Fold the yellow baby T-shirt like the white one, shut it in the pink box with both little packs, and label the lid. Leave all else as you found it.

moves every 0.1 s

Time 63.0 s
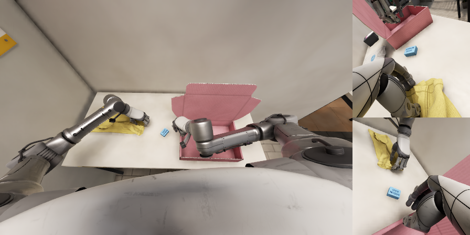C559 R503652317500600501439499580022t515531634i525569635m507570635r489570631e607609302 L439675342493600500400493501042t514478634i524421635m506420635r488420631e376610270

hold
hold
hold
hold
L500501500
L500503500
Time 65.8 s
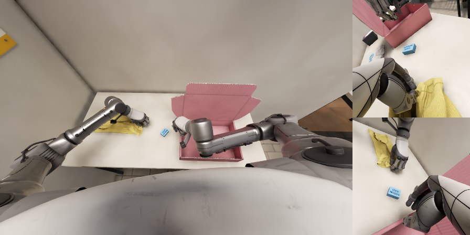C559 R503652317500600501439500580022t515531634i525569635m507570635r489570631e607609302 L439678342493600500400493502001t519450627i524436632m506430633r489427631e376611270

L500501499t498497500m500505500r500506500
L500501499t497504503i500502501r500506500
L500502499t497507504i501500501m500501501r500505500
Lt497509504i501498502r500504500
Lt498507503m500500502r500504500
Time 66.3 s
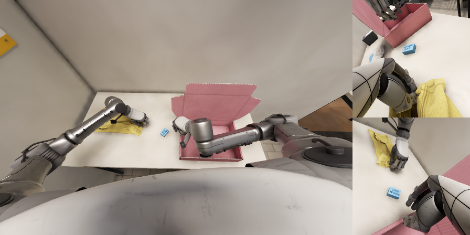C559 R503652317500600501439499580022t515531634i525569635m507570635r489570631e606609303 L439678342493600500400493502005t518457631i524439633m506434633r489435631e376611270

L499503499t498506502i501496502
L499503499
Lt499506501i501494501m500498501r500498501
L499503499t498508502i501492502m500496502r500494501
L499502499t498509502i501491502m500495502r500492500
Lt499508502i500491502m500495502
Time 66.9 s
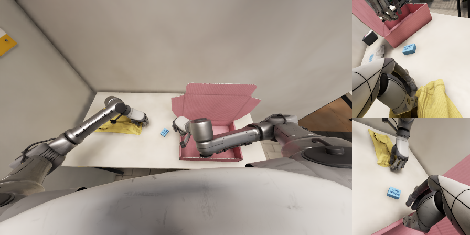C559 R503652318500600501439499580022t515531634i525569635m507570635r489570631e606610303 L439678342493600500400493502014t516465634i525436634m506433634r489432632e376611271

Lt499507501i500491502m500494501
Li501491502m500494502
Lt499505500i501491502
Lt500498500i501497501m500500501r500502500
L501502499t501491498i500500501r500506500
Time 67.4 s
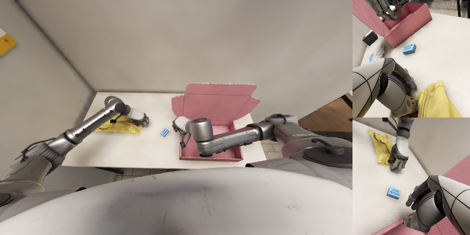C559 R503652318500600501439499580022t515531634i525569635m507570635r489570631e607609303 L439678342493600500400493502023t515471634i524433634m506431635r489429631e376611271

Lt502479494i499506498m500503499
Lt503471490i499512496m500506498
Lt502476490i499513495m500506497r500502500
L499501499t500485494i499509497m500505499
L500502498t500487494i498511496m500504499r500503500
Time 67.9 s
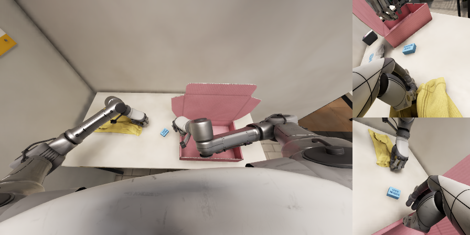C559 R503652317500600501439499580022t515531634i525569635m507570635r489570631e606609302 L439678342493600500400493502000t520446627i524440632m506438632r489435631e376611270

Lt499491496
L500502499t499491496i499510497m500503500r500503500
Lt499492497
Lt500489495i498512496m500502500r500502500
Lt500487494i498513495m500503499r500502500
Lt500486494r500502500
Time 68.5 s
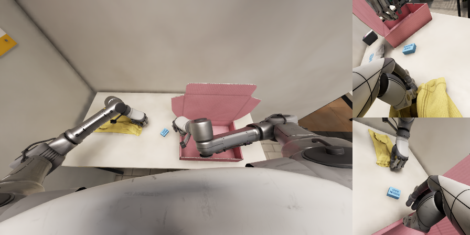C559 R503652317500600501439499580022t515531634i525569635m507570635r489570631e606610303 L439678342493600500400493501000t520446628i525440634m506442632r489440631e376611271

Lt500486494i498513495r500502500
Lt500487494
Lt500486493i497514495m500503499
Lt500486493r500501500
Lt500486493
Lt501486493r500501500
L499498499t501485493i497514494r500501500
L497496499t501485493
L495494499t501486493i497516494m499503499r500501500
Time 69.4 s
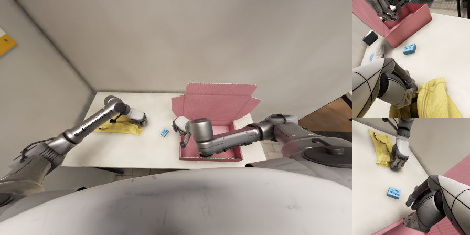C559 R503652317500600501439500580022t515531634i525569635m507570635r489570631e607609302 L438677342493600500400493501000t520445629i525439635m507443632r489442631e376611270

L494491498t500486493
L494488499t500486493i497517493r500501500
L495487499t501485493m500503499r500501500
L494488500t501485493
L494488500t501485492r500501500
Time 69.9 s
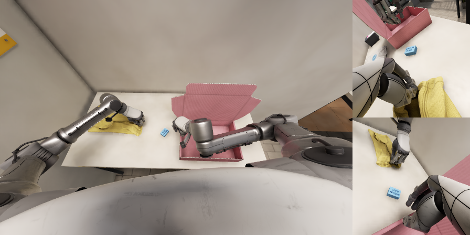C559 R503652317500600501439499580022t515531634i525569635m507570635r489570631e607609302 L435672342493600500400493501000t520445629i525439635m506445632r489443631e373608270

L495490500t498511505i500502500m501496503r500503500
Lt498509505i500505500m501499503r500505500
L500498499
Lt500502502i499507499m500503501
Lt500497500i499507499m500505500
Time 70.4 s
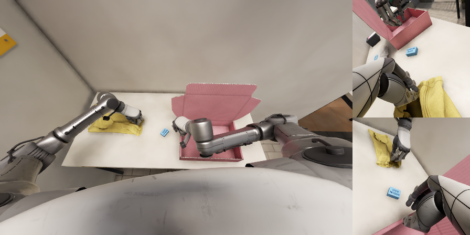C559 R503652317500600501439500580022t515531634i525569635m507570635r489570631e607609302 L434670342493600500400493501000t518454634i525442636m507444635r489448631e372606270

Lt501496500m500505500
Re498515484 Lt501494498i499505498m500502499
R500499499e496530467 Lt502481493i497511496m499505497
Re492537457 L500499499t504470487i496517493m499509495
Re487535455 Lt504467484i495520491m499510495
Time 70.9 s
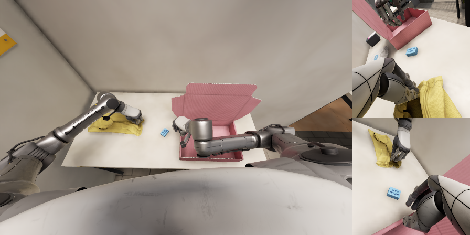C559 R503652317500600500439500579022t515531634i525569635m507570635r489570631e605619291 L434669342493600500400493501000t518451634i527444636m506447635r489448631e372606269

Re483535453 Lt504469485
Re478533452 Lt503472486i491518492m499508496
Re474531452 Lt503473487
Re476523461 Lt503473486i493522490
Lt503474486
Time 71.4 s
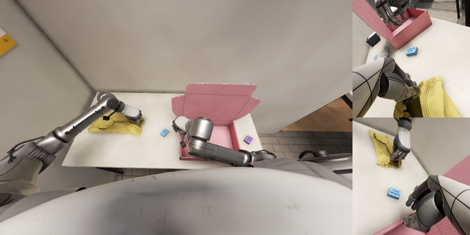C559 R503652317500600500439500579022t515531634i525569635m507570635r489570631e594635268 L434670342493600500400493501000t519446633i528442637m506454632r489448631e372606270

Lt503474486
Lt503474487
Lt503474487i494525490
Lt503474487
Lt503474487
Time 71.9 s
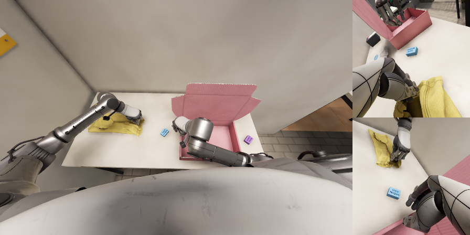C559 R503652317500600501439500580022t515531634i525569635m507570635r489570631e593635267 L434670342493600500400493501000t519447634i526441637m505455632r489448631e372606270

Lt503473486
R500500499i500501500m500501500r500501500 Lt503473486i494522491
R489500500500498500500t499496499i500505500m500504500r500504500 L500494499t501482491i497514495m500496501r500496501
R475500500500496500500t499493499i500507500m500507500r500507500 L500487500500500499500t498506499i497501498m501486503r500485501
R467500500500494500500t499494500 L499484501500500498500t495525502i496485499m501475505r500475502
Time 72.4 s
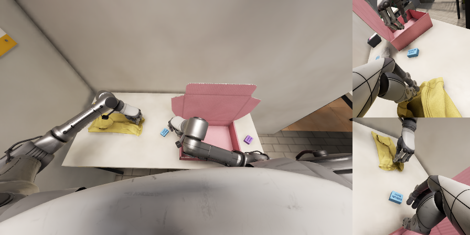C559 R498652318500600501437500578029t515528634i525573635m507573635r489574631e589636270 L433667342493600500400493501000t519446633i528441637m506451632r489443632e371606270

R465501500500494500500r500503500 L498485501500500498500t496525502i497483499m501472505r500483499
R465501501500494500500 L498488502500500498500t497519501i499485499m500481501
R466501501500494501500 L499491502t498512500m500491499r500496498
R467502502500494501500 L498494503500499499500
R466503502500494501500 L497496503500499499500i500499500r500497500
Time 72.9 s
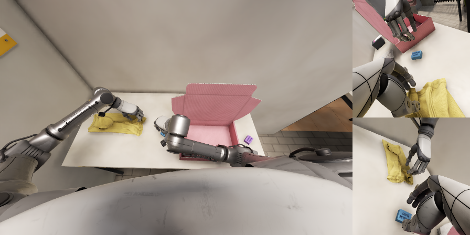C559 R478654319501600500428500570036t514525634i525576635m507577635r489577631e575638278 L432662344497600500400497501034t514474634i525424635m506423635r489424631e370603270

R466503502500494501500 L496497504500498499500
R467503502500495501500 L495498505500498499500
R468504503500495501500 L494498506500498499500
R468505503501495501500 L493498506500498499500
R468506505501495501500 L492497507500498500500
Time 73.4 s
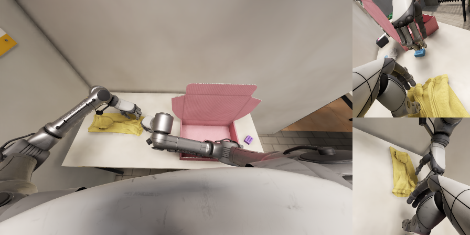C559 R462656320500600500423500563036t514525634i525576635m507577635r489577631e561637284 L430661347499600500400499498036t514475634i525424635m506423635r489423631e370603271

R468507506500496500500 L490498508500498500500
R469509507500496500500e477493514 L490498510500498499500
R469510508501495501500 L489498510501498499500
R470511508500495501500 L489498510501498500500
R471511508500496501500 L488499510500498500500
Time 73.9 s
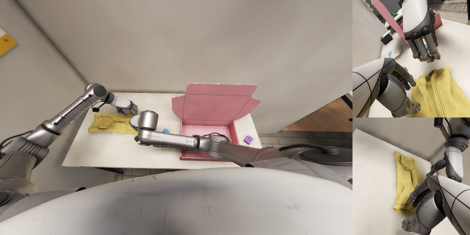C559 R443662325501600500417501556036t514525634i525576635m507577635r489577631e548634290 L423661352500600500400500494036t514475634i525424635m506423635r489423631e369601272

R480507506500497501500 L492499507
L497499503
R500499500
R502499499
hold
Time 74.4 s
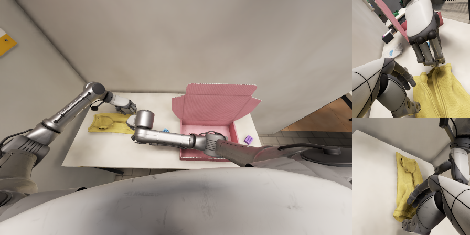C559 R440663326500600500416500554036t514525634i525576635m507577635r489577631e544633292 L421661354500600500400500493036t514475634i525424635m506423635r489423631e370601274

hold
R497500500501498501500t500498500i500502500m500502500r500502500 L508501499t500502500i500498500m500498500r500498500
R494501500501495501500 L515503499500501500500
R494502500500493500500 L519505499501502500500i500498500
R494504500500493500500 L518507499501502500500
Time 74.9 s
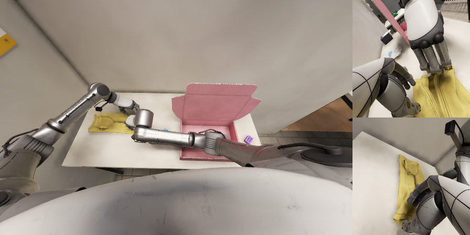C559 R437665326500600500412500548039t514523634i525578635m507579635r489579631e543632294 L427663354500600500400500495039t514477634i525422635m506421635r489421631e372602275

R494506500500493500500 L516508498
R494506499500493501500 L513508498500502500500
R495507500500494501500 L512509499
R495507500500494501500 L511510499500502500500
R495509501500493500500 L510510499
